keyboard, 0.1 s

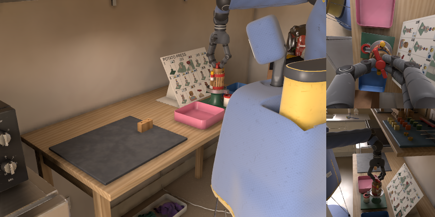R 297 402 1655, 0 100 0, -76 0 65, 16, tips 0 -22 176, 15 13 177, -15 20 178. Base. Camera 645, 0 37 93, 100 0 0

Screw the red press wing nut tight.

> e2 x15
